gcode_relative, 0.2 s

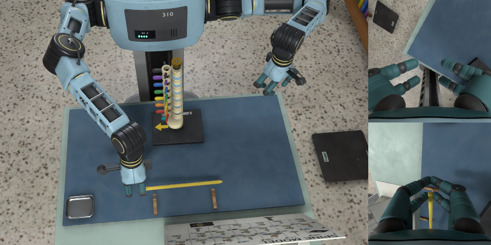R 632 -93 105, 21 -3 -98, -97 -12 -21, 0, tips 19 -3 130, 19 7 131, -19 13 131, -19 -8 130. L 356 347 180, 0 0 -100, 57 -82 0, 35, tips 18 25 110, 19 -25 110, -19 -25 109, -19 25 109. Base. Camera 1106 1 1219, -53 5 -85, 8 100 1

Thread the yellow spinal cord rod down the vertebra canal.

T1 G91 G1 X4.9 Y-6.3 Z40.1 A-5.3 B-0.6 C11.7 S0.0
T2 G91 G1 X0.0 Y0.0 Z0.0 A0.0 B0.0 C0.0 S35.1
